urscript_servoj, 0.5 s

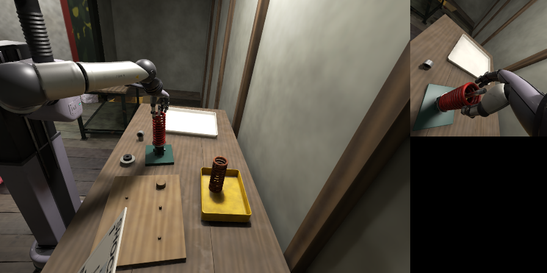R joints 125 50 67 109 -59 -52 -14, 462 -43 217, -1 0 -100, 42 91 -1, 56, tips 13 5 105, 20 73 106, 5 73 106, -9 35 48. Torso joints 753. Base. Camera 572 -757 539, 10 86 -50, 99 -5 12
servoj([2.1864, 0.8698, 1.1768, 1.8992, -1.0306, -0.9144, -0.2432])
rq_move(78)
set_thumb([0.013, 0.005, 0.105])
set_index([0.020, 0.073, 0.106])
set_middle([0.005, 0.073, 0.106])
set_ring([-0.009, 0.035, 0.048])
set_torso([0.753])
set_base([0.000, 0.000, 0.0000])

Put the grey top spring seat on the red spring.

servoj([2.2669, 0.9697, 1.3137, 1.9138, -0.8543, -1.1499, -0.4122])
rq_move(18)
set_thumb([0.013, -0.005, 0.105])
set_index([0.020, 0.083, 0.106])
set_middle([0.005, 0.083, 0.106])
set_ring([-0.009, 0.034, 0.054])
set_torso([0.754])
